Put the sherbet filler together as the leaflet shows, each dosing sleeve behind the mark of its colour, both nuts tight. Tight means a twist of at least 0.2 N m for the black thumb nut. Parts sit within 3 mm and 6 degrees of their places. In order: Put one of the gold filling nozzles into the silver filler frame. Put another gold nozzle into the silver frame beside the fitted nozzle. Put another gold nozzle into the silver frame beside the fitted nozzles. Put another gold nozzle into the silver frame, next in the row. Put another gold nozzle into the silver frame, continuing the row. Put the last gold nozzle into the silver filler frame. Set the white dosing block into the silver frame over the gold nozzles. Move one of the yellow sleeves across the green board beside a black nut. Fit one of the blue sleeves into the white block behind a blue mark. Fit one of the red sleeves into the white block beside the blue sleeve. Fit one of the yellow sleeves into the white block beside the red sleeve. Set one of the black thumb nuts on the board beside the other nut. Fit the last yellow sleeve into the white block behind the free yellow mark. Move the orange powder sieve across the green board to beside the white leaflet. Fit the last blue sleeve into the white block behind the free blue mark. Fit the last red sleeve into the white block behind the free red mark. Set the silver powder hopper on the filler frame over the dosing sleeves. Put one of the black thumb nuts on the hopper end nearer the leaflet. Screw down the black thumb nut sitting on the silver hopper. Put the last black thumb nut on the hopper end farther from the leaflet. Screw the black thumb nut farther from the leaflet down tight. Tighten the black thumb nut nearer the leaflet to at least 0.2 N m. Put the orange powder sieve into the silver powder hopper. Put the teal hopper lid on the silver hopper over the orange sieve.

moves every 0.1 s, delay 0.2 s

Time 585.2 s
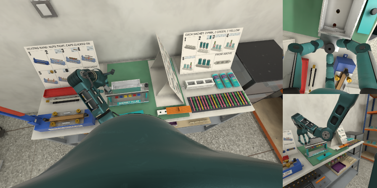C561 R449666348516599506490507401032t500476653i521512653m479512653e476636281 E493562

R499501501500536499500t500502499i498499499m502499499
R499500501500541499500t500510496i488493494m513493494
R500500501500536499500t500510495i488493493m513492492
R501499501500521500500t500504497i494497496m507496496
R501499501500501500500t500496500i503502500m497501500
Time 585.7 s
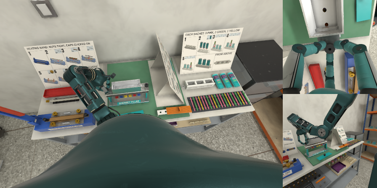C561 R450666348517599498446507416020t500482652i516509651m484509652e472633286 E493562

R501498500500479500500t500492501i506504501m493504501
R501498499500464500500t500492501i507504501m493504501
R500499498500458501500t500495501i506503501
R500500499501463501500t500504500i497499501m504498500
R500501500501479500500t500505500i497498500m504498500
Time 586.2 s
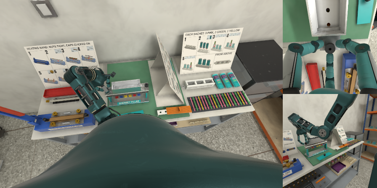C561 R450666349517599501466507406033t500475652i522512652m478512652e472633285 E493562

R500501500500500500500t500505500i496498500m504497500
R500501501500521500500t500505500i495497500m504497500
R500501501500535500500m504498500
R499501501500542499500i496498500
R500500501500536499500t500499499i501501499m500500499
